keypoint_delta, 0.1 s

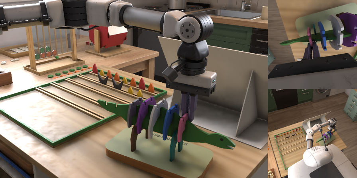R 139 348 689, 0 100 0, -85 0 52, 5. Base. Camera 487, 0 37 93, 100 0 0

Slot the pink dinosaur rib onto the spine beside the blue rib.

R500502500514501491487501509 B500500500
